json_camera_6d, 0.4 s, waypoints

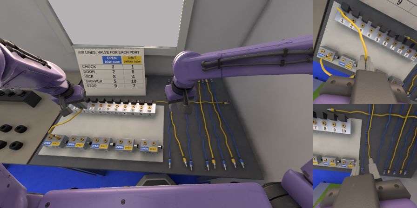R 79 12 486, -2 53 85, 97 -19 14, 25. L -334 8 528, -5 42 90, 97 -18 14, 6. Base. Camera 1488, 0 -60 -80
{"right": {"position": [0.079, 0.012, 0.486], "rotation": [-0.239, -0.828, 0.507, 0.971, -0.192, 0.145], "gripper": 0.025}, "left": {"position": [-0.334, 0.008, 0.528], "rotation": [-0.218, -0.889, 0.403, 0.975, -0.177, 0.137], "gripper": 0.006}, "base": [0.000, 0.000, 0.000]}

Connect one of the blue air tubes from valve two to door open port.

{"right": {"position": [0.079, 0.011, 0.486], "rotation": [-0.239, -0.828, 0.507, 0.971, -0.192, 0.145], "gripper": 0.025}, "left": {"position": [-0.349, -0.004, 0.516], "rotation": [-0.179, -0.904, 0.388, 0.983, -0.147, 0.110], "gripper": 0.007}, "base": [0.000, 0.000, 0.000]}
